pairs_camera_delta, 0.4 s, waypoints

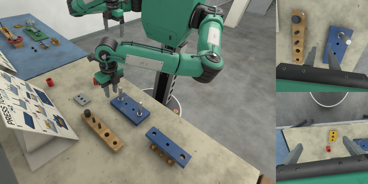R -138 -347 864, -5 71 70, 79 46 -41, 110. L -120 1 674, -6 71 70, 68 -48 55, 32. Camera 631, 6 -71 -70

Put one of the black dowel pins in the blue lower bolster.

R: position x=+0 y=+0 z=+0 rotation rx=-0.1 ry=+0.0 rz=+0.0 | L: position x=-37 y=+65 z=-46 rotation rx=-0.3 ry=-0.2 rz=+0.2 grip=-3
